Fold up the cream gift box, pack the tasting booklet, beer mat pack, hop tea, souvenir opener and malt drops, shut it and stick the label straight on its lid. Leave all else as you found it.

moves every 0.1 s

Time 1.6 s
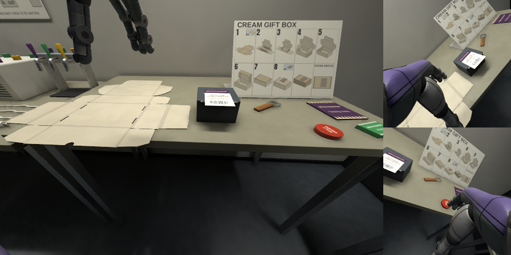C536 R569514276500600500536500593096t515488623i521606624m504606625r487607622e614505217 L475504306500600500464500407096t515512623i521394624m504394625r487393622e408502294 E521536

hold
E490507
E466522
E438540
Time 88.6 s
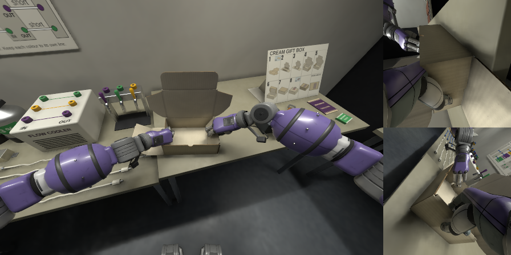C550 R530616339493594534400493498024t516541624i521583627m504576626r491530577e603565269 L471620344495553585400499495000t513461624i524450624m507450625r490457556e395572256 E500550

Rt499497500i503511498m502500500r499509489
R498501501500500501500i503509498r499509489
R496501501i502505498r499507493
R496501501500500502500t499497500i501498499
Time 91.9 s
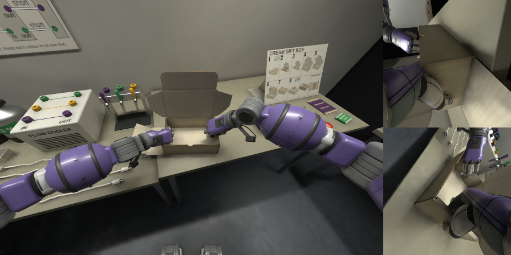C550 R530618339520591536402519506007t514544621i522565622m506566622r490543556e599563276 L470620345495553585400499495000t513461624i524450624m507450625r490457556e395572257 E500550

R501518502498500496500i499491498
hold
hold
R503519501498499503500t506529484i499493499m499490497
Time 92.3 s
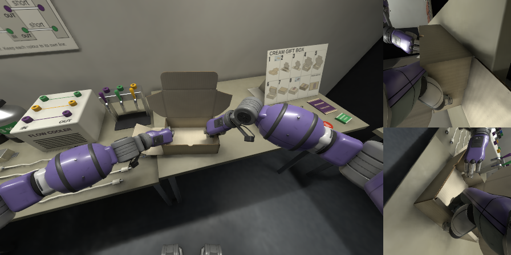C550 R529618339522591536402521506006t514543621i522564622m506565621r490543556e598564277 L470620345495553585400499495000t513461624i524450624m507450625r490457556e395572257 E500550

R505519501497496509500t505523489i500496500m500493499
R506518501497495512500t504520491i500499501m500495500
R506516501498495514500t504516493i500500501m500497500
R506514501498497514500t504514494m500498500
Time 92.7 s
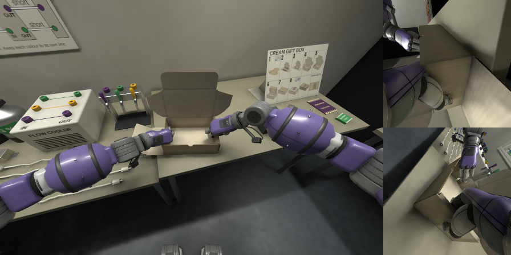C550 R530618339501593536400502499007t514543621i522566624m506565622r490544557e603564272 L471620344495553585400499495000t513461624i524450624m507450625r490457556e395572257 E500550

R506514501498499514500t503513495i501500500m500498500r500499499
R507514501498500513500t503512496m500498500
R507513501498501511500t503511496i500501500r500499499
R506513501498501507500
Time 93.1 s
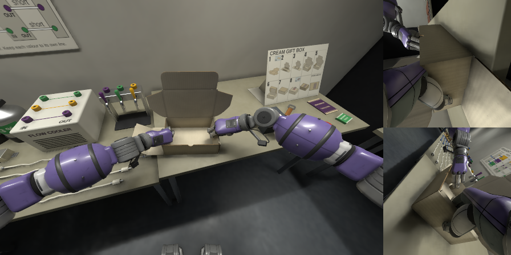C550 R530618339483592537401483497009t515544622i523568624m506567624r490545558e605567267 L471620344495553585400499495000t513461624i524450624m507450625r490457556e395572257 E500550

Rt502511496i499498499m500495498
Rr500499499
R504513501497501500500m500494499
Ri500498500
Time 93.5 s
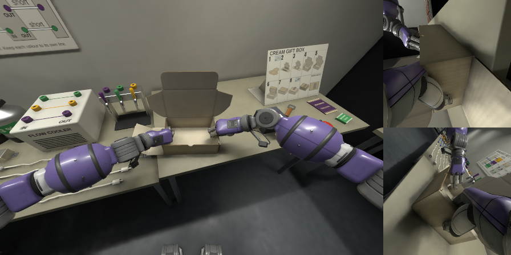C550 R531618339481591537402481497008t515545621i523568624m507568624r489545559e605567266 L471620344495553585400499494000t513461624i524450624m507450625r490457556e395572257 E500550

Rt503517493i500494499m499491497r500498499
R503512501t505529484i499487497m499484493
R502512500t506531481i499486496m499483492r500499499
Rt506532480i499485495m499482492
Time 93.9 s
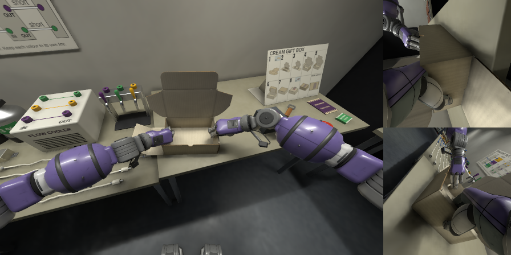C550 R531618339481591537402481497004t514547621i523566624m507566624r489545560e605567266 L471620344495553585400499495000t513461624i524450624m507450625r490457556e395572257 E500550

R500512500497500497500
R498513500496500492500
R496514500496501487500
R495516500497502484500r500499499e492494516
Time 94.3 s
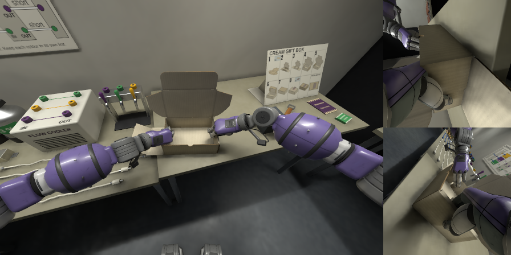C550 R530618339491593537400491498003t515547621i524564624m507565624r489545558e604565269 L470620344495553585400499494000t513461624i524450624m507450625r490457556e395572257 E500550

R495518500497502484500r500499499
R495520500496503485500
R495521500497504487500
R497520500
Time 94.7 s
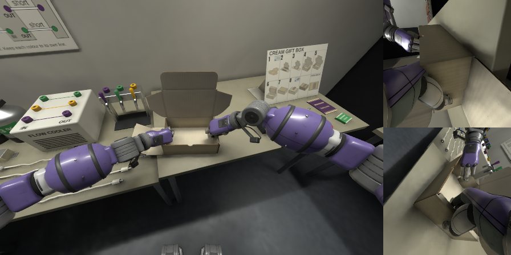C550 R530618340511592537401510503003t514545622i523563622m506563622r489544556e601563274 L470620345495553585400499494000t513461624i524450624m507450625r490457556e395572257 E500550

hold
hold
R503519499494499499500
R506518499491498501500
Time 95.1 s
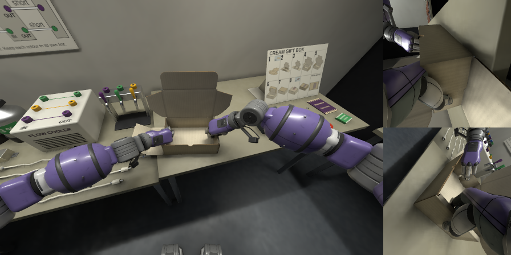C550 R530618339511593535401511503003t514544622i523562622m506562622r489544556e601563275 L470620344495553585400499495000t513461624i524450624m507450625r490457556e395572257 E500550

R508519499489498502500
R509520500488499502500
R509520500489500501500
R509521500490501500500
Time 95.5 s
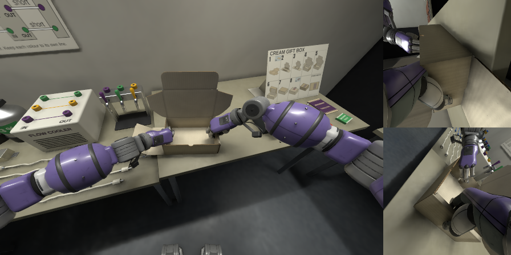C550 R530618339506596526400507499003t514544622i523563623m506562622r489544556e600562276 L471620344495553585400499494000t513461624i524450624m507450625r490457556e396572257 E500550

hold
hold
R507522500492502496500
R505522500491503493500
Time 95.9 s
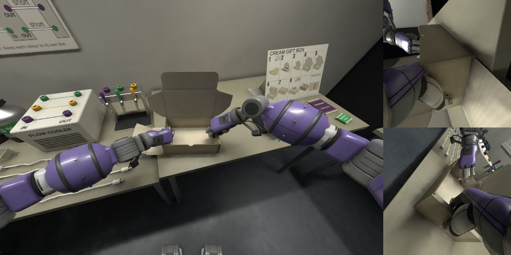C550 R530618339508597524400508499003t514544622i523563623m506562622r489544556e599562277 L471620345495553585400499494000t513461624i524450624m507450625r490457556e396572257 E500550

R503523500490503492500
R502523500490503491500
R502523500492502492500
R503523499494502493500
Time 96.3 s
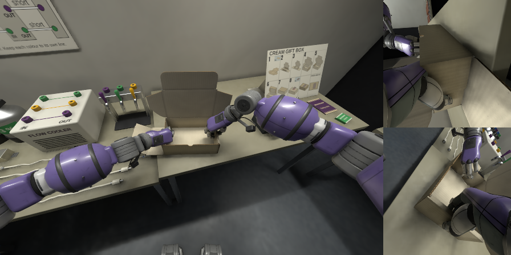C550 R530618340518596519402518501003t514544622i523562623m506562621r489544555e595561282 L470620345495553585400499494000t513461624i524450624m507450625r490457556e395572257 E500550

hold
hold
Rt507535479m499488497r500499501
hold
Rt506533481i499492498m500489497
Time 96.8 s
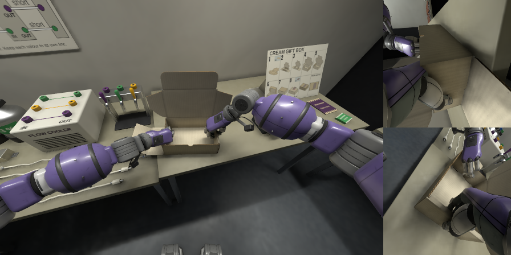C550 R530619340521596518402521502003t514543622i523562622m505562622r489543555e594561282 L470620344495553585400499494000t513461624i524450624m507450625r490457556e395572257 E500550

R504522499495500498500t505528485i499495499m500492498
R503522499494500498500t505525488i499497500m500493499
R503523499493500498500t504522490i499498500m500495499
Rt504521491i500499500m500496500
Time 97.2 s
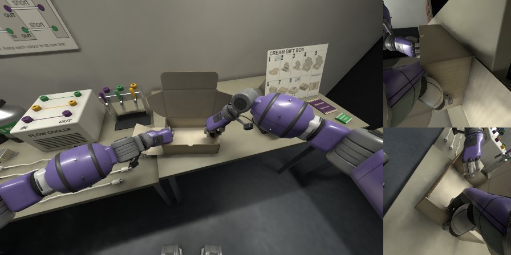C550 R529619340521596515402522500004t514542623i522562623m506561622r489543553e593561283 L470620345495553585400499494000t513461624i524450624m507450625r490457556e395572257 E500550

R504523499t504520491m500497500
R504523499495501499500i500500501m500498500
Rt504519492i500501500
hold
Rt503519492m500499500
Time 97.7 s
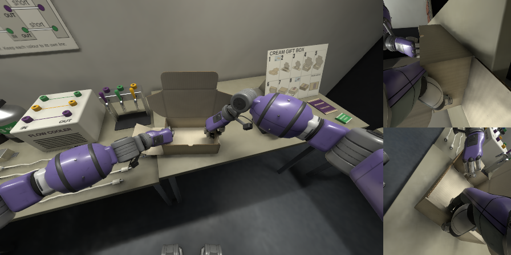C550 R529619340522596516402522500006t514541623i523563623m506561622r489543552e593561284 L470620345495553585400499494000t513461624i524450624m507450625r490457556e395572257 E500550

hold
R505521499t503518493
R506514498497501503500
R508507498500500508500
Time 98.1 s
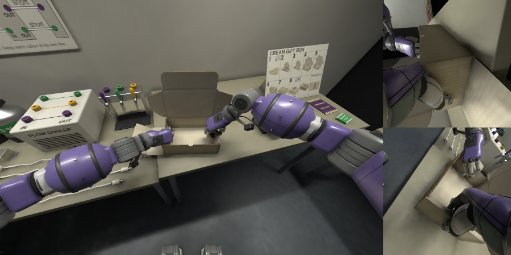C550 R530619339519597517402519500006t514542623i523563623m506562623r489543554e594561282 L471619344495553585400499495000t513461624i524450624m507450625r490457556e396572257 E500550

R509502497502499512500i500500501
R509499497503498515500
R508497499502498517500t502518493i500497500m500495499e516502482
R506496500501498517500t501516494i500495499m500492498
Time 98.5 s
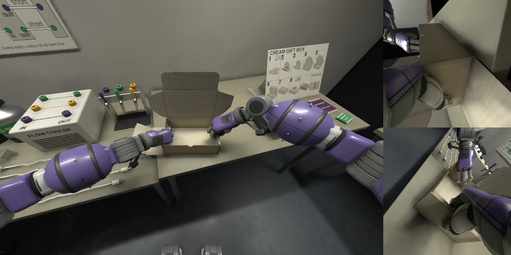C550 R531617338497597522400498496005t516546623i523566625m506565625r489544557e600562275 L471619344495553585400499495000t513461624i524450624m507450625r490457556e395572256 E500550

R504498501500499510500t501514495i499493498m500490497
Ri499492497m500489495
R502500501500501502500t500514494i499491497m499488495
Ri499492498
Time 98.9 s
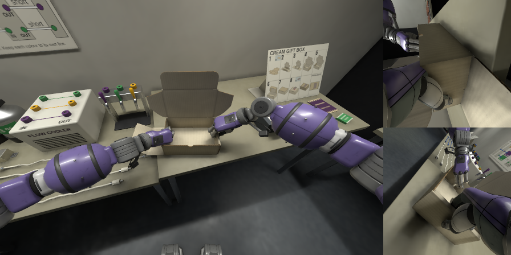C550 R531616338492597523400492495004t516546623i523565624m506565625r489543557e602563273 L471619344495553585400499495000t513461624i524450624m507450625r490457556e395572256 E500550

hold
R502502501
R501507500499500502500
R500512500499500504500
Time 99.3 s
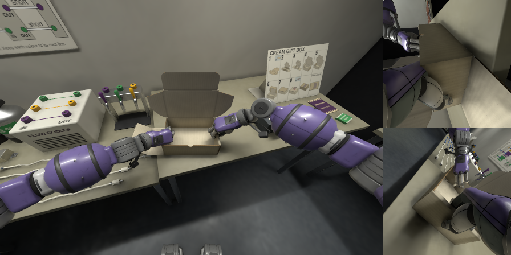C550 R531617338490597523401491495004t516545623i523564625m506564625r489543556e602564272 L471620344495553585400499495000t513461624i524450624m507450625r490457556e395572256 E500550

R499515499
R499520499
R499524499498500498500t502518492i500496498m500493496
R498527499498501496500
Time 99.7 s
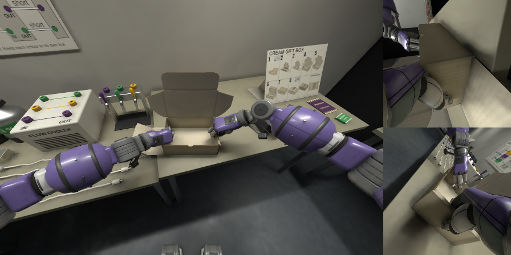C550 R530618339488596525401489495004t516544624i523563624m506562624r489544555e601565273 L470620345495553585400499495000t513461624i524450624m507450625r490457556e395573257 E500550

R498528499497501494500
R499528499496501494500
R499528498
R500502503499500500500 L500502503500500500500
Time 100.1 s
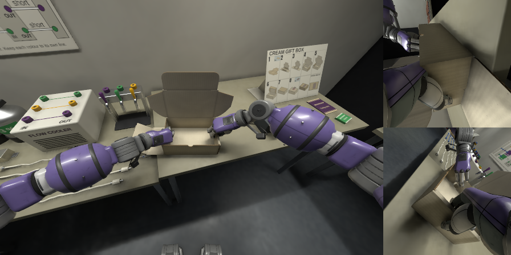C550 R531618339493596527400494496004t517544624i523563624m506563624r490543555e601564273 L471620345495553585400499495000t513461624i524450624m507450625r490457556e395572257 E500550

R500502503499500500500
R498503504
hold
L500503500
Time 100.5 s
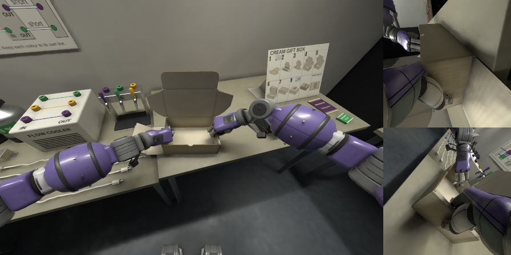C550 R531617339493596527400494496004t516545623i524564624m507564624r489543556e602564272 L471619344495553585400499495000t513461624i524450624m507450625r490457556e395572257 E500550

Ri500501500m500499499 L500503500500500500500
Ri500504500m501504499
Rt501517493i499508502m501505500
Ri499509501m501504499
Ri499509501m501505500
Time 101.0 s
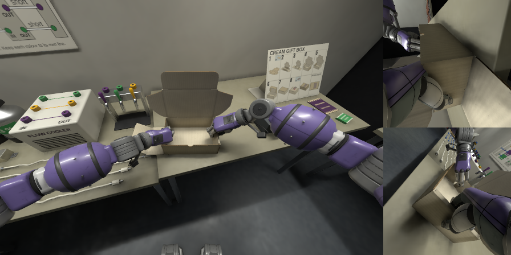C550 R531617339493596527400494496011t517546623i523573625m508570624r489543556e602564272 L470619344495553585400499494000t513461624i524450624m507450625r490457556e395572257 E500550

Ri501506500m501505500
Ri501506500m501506501
Rt500516493i502505499m500507501
hold
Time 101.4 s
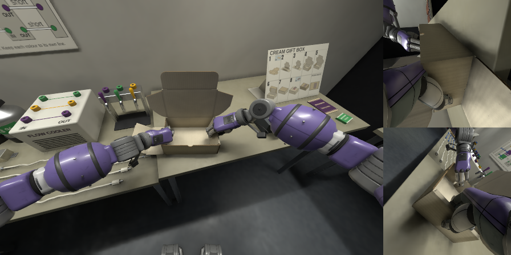C550 R531617339493596527400494496019t517546623i524581625m509579625r489543556e602564272 L470619344495553585400499494000t513461624i524450624m507450625r490457556e395572257 E500550

hold
Ri501507500m500506500
Ri501507499m500506499
Ri501507499m500506499
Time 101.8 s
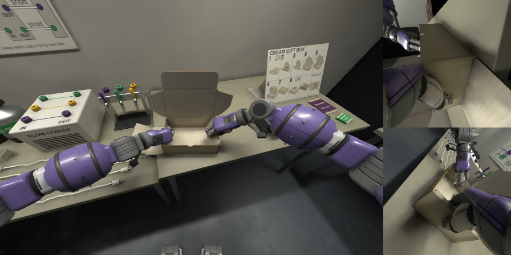C550 R531617339493596527400494496026t517546623i525588624m508586625r489543556e602564272 L470619344495553585400499494000t513461624i524450624m507450625r490457556e395572257 E500550

Rm501506499
hold
hold
R498507499 L500507500
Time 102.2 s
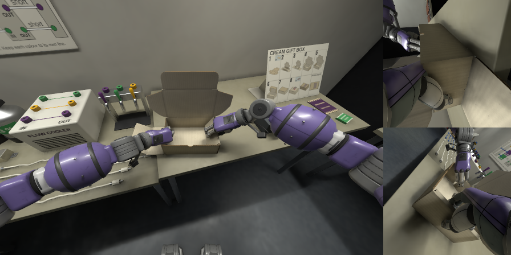C550 R531617339493596527400494496030t517546623i526591624m509591624r489543556e602564272 L470619344495553585400499494000t513461624i524450624m507450625r490457556e395572257 E500550

R498510499 L500510500
R498513499 Lt506460477
R498516499i499499500m500499500
hold
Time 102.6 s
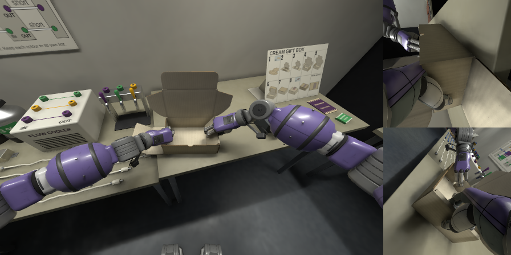C550 R531618340493596529400493496031t517546624i526591624m509591624r489544556e601564273 L471620345495553585400500494000t513461624i524450624m507450625r490457556e395572257 E500550

hold
Ri496497501m496496501
Ri497496501m496495501
Ri500496502m496496502
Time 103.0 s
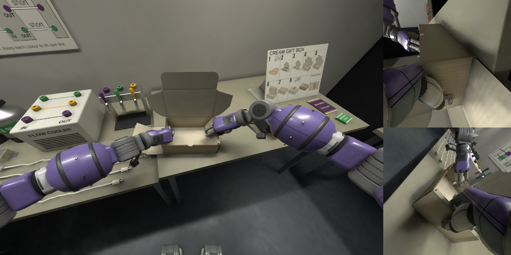C550 R531618340493595529400493496028t517546624i522589624m506587625r489544556e601564273 L471620345495553585400500494000t512461624i524450624m507450625r490457556e395572257 E500550

Ri502491500m497491499
hold
Ri501494499m499491498
Rm500492498
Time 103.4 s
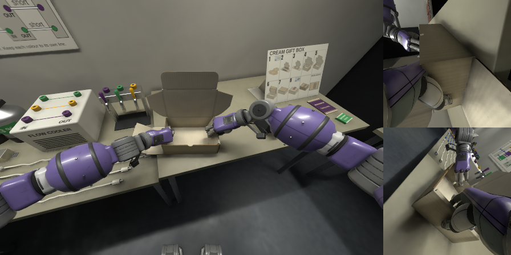C550 R531618340493596529400493496020t517545624i525582624m503579624r489544556e601564273 L471620345495553585400500494000t512461624i524450624m507450625r490457556e395572257 E500550

Rm500492498
Ri501498500m500492498
hold
hold
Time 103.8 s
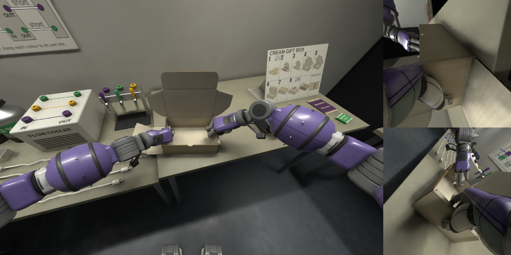C550 R530618340493596529400494496016t517545624i526580624m503574623r489544556e601564273 L471620345495553585400500494000t512461624i524450624m507450625r490457556e395572257 E500550

hold
hold
Rt498496500i498496501m503504502r501496510
hold
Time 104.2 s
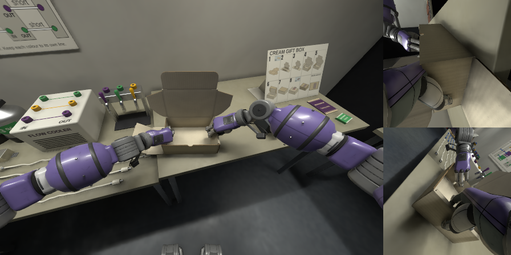C550 R530618340492595529400493496018t516544624i525578625m504576624r490540559e601564273 L471620345495553585400500494000t512461624i524450624m507450625r490457556e395572257 E500550

Rt499496501i499495501
Ri500496501
Rt500504498i499497500m500497500r499502505
Rt502521490i498490497m500489497r499502503
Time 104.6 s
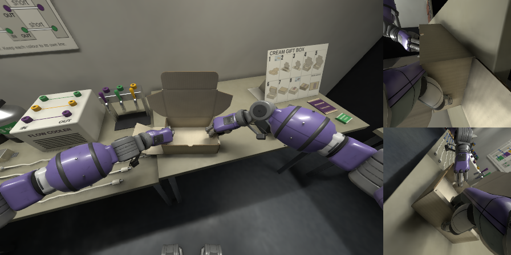C550 R530618340491595529400492497017t515543623i524574626m506575625r490539561e602565272 L471620345495553585400500494000t512461624i524450624m507450625r490457556e395572257 E500550

Rt505533480i498482495m500482494r499502501
Rt505534478i498482495m500484494r500501499
Rt505535478i499486496m500488496r500501498
Rr500501498
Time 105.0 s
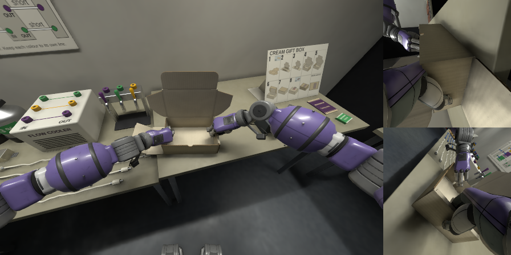C550 R530618340492595529400493496004t515546622i523564623m506564622r490542559e602565272 L471620345495553585400500494000t512461624i524450624m507450625r490457556e395572257 E500550

Rr500501498
R500514498r500501498
hold
R501514498
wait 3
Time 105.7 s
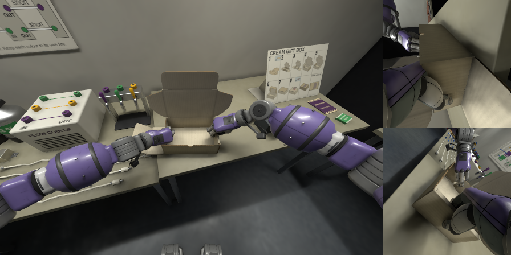C550 R531618340493595529400494496003t515546622i523564623m506565622r490545558e602564272 L471620345495553585400500494000t512461624i524450624m507450625r490457556e396572257 E500550

R501515498497501498500
R500516498498502496500
R500517498498502495500
R500519498497501496500
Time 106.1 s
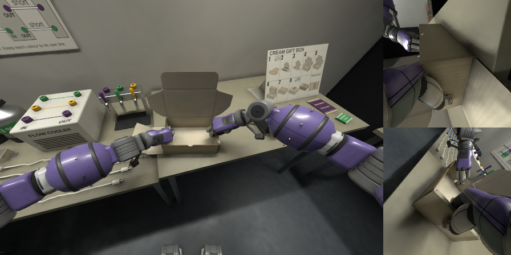C550 R531618340497595530400498498003t516546622i523564623m506565622r490545557e602564273 L471620345495553585400500494000t512461624i524450624m507450625r490457556e396572257 E500550

R500520498496501496500
R500521498496501495500
R500522498497501496500
R500523498497501496500
